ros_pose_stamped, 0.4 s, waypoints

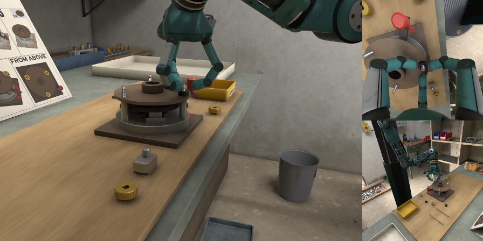R 366 232 99, 0 0 -100, -90 44 0, 30, tips 0 -24 136, 20 12 136, -20 12 136. Base. Camera 21 681 237, 58 -74 -34, -78 -62 2
pose: {position: {x: 0.3660, y: 0.2317, z: 0.0986}, orientation: {x: 0.530, y: -0.848, z: -0.001, w: 0.002}}
gripper: {position: 0.0301}
thumb: {thumb_x: 0.0000, thumb_y: -0.0238, thumb_z: 0.1364}
index: {index_x: 0.0202, index_y: 0.0117, index_z: 0.1362}
middle: {middle_x: -0.0199, middle_y: 0.0115, middle_z: 0.1361}
base: {forward: 0.0000, left: 0.0000, turn_left: 0.000}

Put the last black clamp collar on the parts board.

pose: {position: {x: 0.3660, y: 0.2318, z: 0.0855}, orientation: {x: 0.530, y: -0.848, z: -0.001, w: 0.001}}
gripper: {position: 0.0304}
thumb: {thumb_x: 0.0000, thumb_y: -0.0243, thumb_z: 0.1359}
index: {index_x: 0.0205, index_y: 0.0120, index_z: 0.1358}
middle: {middle_x: -0.0195, middle_y: 0.0120, middle_z: 0.1358}
